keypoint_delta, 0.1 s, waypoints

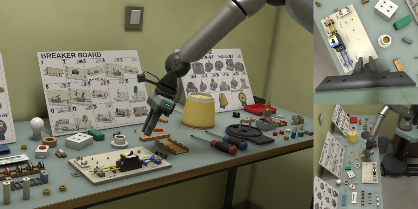R 6 416 1186, -34 94 -11, -27 1 96, 18. Camera 500, 2 27 96, 100 -9 0

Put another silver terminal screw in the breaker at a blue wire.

R483497559505506521523506523
